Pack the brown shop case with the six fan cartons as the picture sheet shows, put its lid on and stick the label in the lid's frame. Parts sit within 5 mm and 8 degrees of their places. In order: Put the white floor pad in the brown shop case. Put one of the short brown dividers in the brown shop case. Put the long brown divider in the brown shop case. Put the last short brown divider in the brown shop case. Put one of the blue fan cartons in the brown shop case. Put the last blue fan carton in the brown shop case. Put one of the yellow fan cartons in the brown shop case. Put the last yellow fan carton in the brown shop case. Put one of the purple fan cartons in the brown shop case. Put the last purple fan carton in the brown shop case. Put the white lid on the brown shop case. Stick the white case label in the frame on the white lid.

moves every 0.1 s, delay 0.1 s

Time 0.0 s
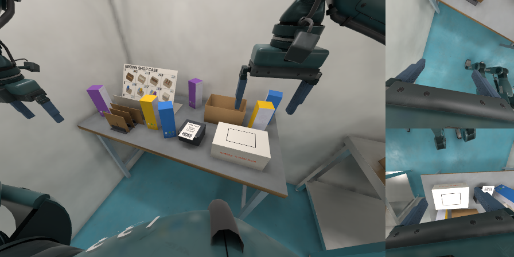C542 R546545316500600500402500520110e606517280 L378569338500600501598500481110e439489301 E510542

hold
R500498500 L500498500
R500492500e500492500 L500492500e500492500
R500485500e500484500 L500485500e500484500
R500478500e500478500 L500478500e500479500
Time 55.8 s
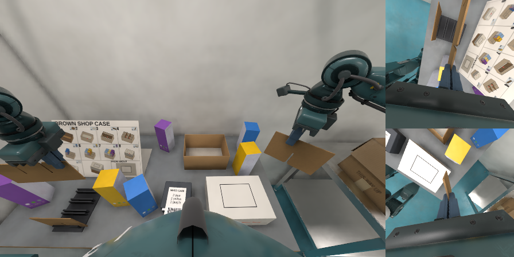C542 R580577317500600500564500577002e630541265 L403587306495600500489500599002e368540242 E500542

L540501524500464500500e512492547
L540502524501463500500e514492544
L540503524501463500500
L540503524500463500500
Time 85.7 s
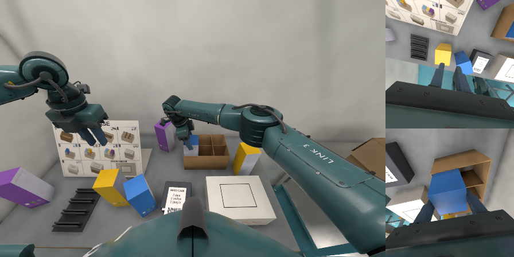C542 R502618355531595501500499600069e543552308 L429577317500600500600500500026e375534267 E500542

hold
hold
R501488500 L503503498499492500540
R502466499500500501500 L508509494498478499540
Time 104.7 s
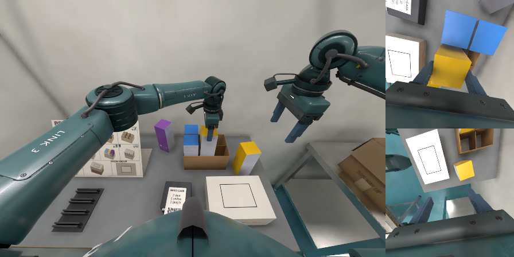C542 R572570323500600501501499600082e625534273 L521604353500600500500500600069e460540310 E500542

L500530500
L499524500
L499517500
L500508500
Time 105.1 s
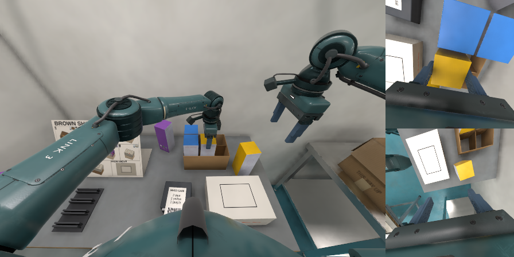C542 R572570323500600501501499600082e625534273 L521616353500600500500500600069e461547309 E500542

hold
hold
hold
L500500499500501500514
hold
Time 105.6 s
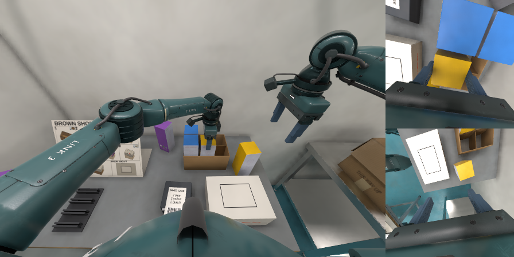C542 R572570323500600501501499600082e625535273 L521618353500600500500500600069e462549309 E500542

L499500500
hold
R499506504500508500522 L498488500
R498517512500522500500 L496466500
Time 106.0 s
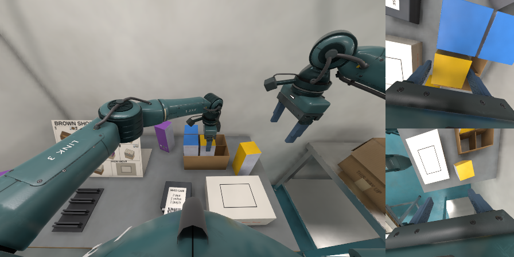C542 R572570323500600501501499600082e625534273 L521618353500600500501500600083e462549309 E500542

R496526518500533500500e495505509 L485454500500499500500
R496529520500536501500e494504509 L469458499
R496529519500537501500 L455467499e453476503
R496528519500537500500 L450472499
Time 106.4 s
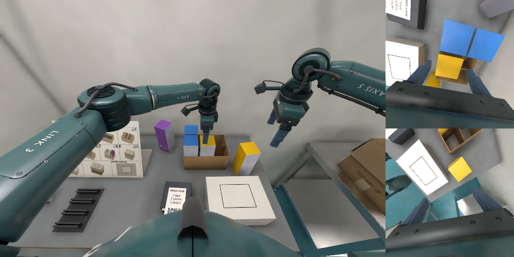C542 R571580329500600500541500591104e623537277 L514602353500600500500500600083e452540311 E500542

R496528519500537500500 L449473499
R496529519500536500500 L448475498
R496528520501536500500 L448475498
R496528519501537500500 L448475498
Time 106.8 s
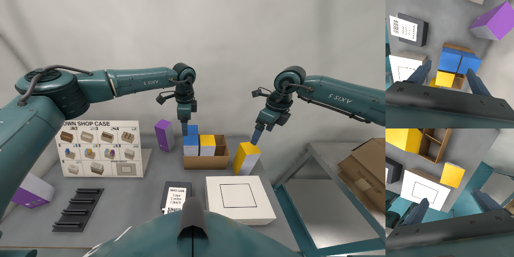C542 R570592337500600499582500557104e620540282 L493590353500600500500500600083e431532310 E500542

R497525516500532500500 L448475499
R498517512500522500500 L448475499
R498509507501513500500 L460480499
R499504502 L480490499
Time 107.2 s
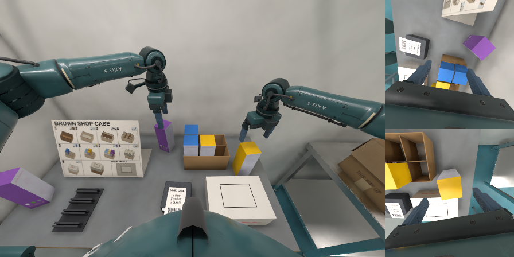C542 R569602344500600499599500516104e616544286 L471580352500600500500500600083e414527303 E500542

hold
hold
hold
hold
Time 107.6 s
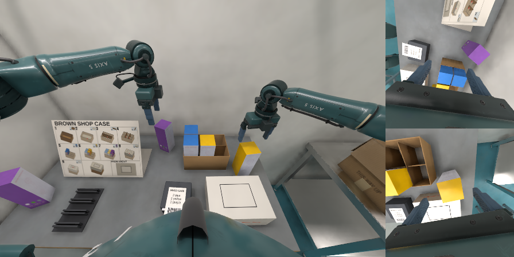C542 R568603345500600500599500511104e615545286 L466577352500600500500500600083e410526302 E500542

hold
R500499500 L500501501
hold
hold
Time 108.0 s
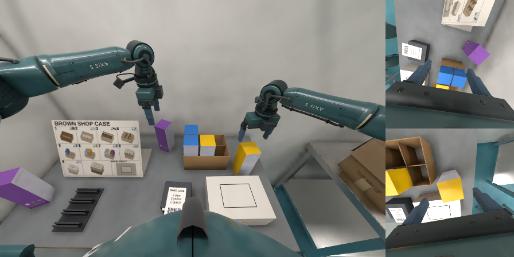C542 R569603345500600500599500512104e616545286 L466577352500600500500500600083e410526302 E500542

hold
R501520496500500500490
R502538492500499500500
R502540493
R501529498
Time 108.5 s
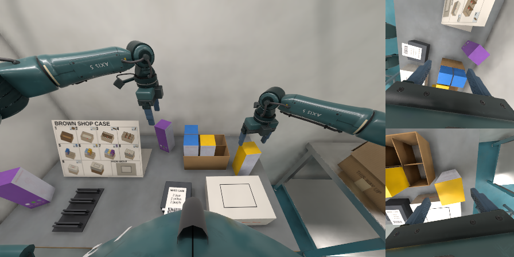C542 R569610343501600500599499512094e616548286 L466577352500600500500500600083e410526302 E500542

R500515500
R499505500
hold
hold
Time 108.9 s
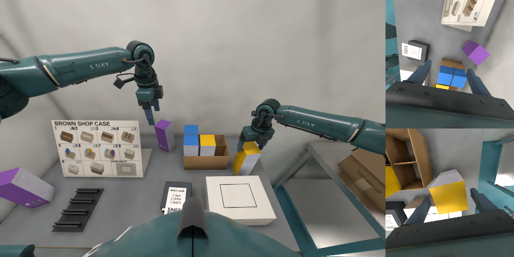C542 R569618343500600500599499513094e616551285 L466577352500600500500500600083e410526302 E500542

R500500500500500500472
hold
hold
hold
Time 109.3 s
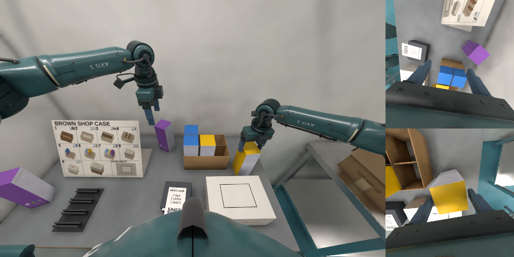C542 R569618343500600500599499513078e616551285 L466577352500600500500500600083e410526302 E500542

hold
hold
R500496500
R498477501
R496456503
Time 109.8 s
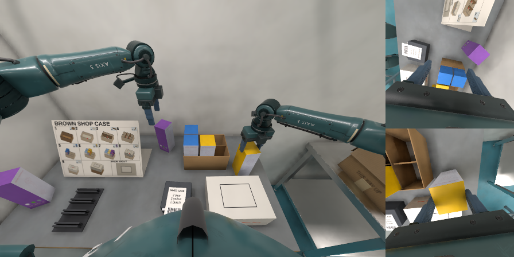C542 R569618343501600500599499513069e616551285 L466577352500600500500500600083e410526302 E500542

R495444504
R494444504e497475506
R491445506500501500500
R487447509
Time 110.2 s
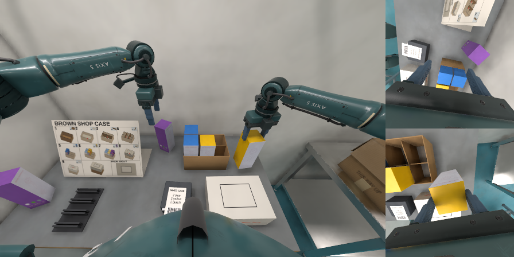C542 R567597344500600500599500513069e616542287 L466577352500600500500500600083e410526302 E500542

R478453515500502500500
R470460520500502500500
R464465524500503500500
R461468525500503500500
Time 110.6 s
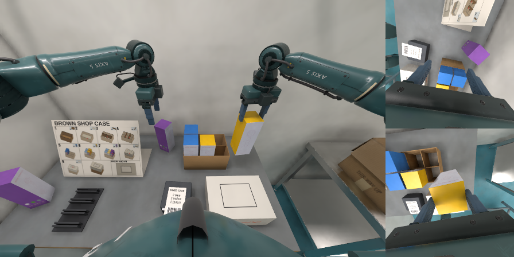C542 R558577350500600500600500510069e607534294 L466577352500600500500500600083e410526302 E500542

R459472526500503500500
R458476527500503500500
R457481529500503500500
R456487530501503500500
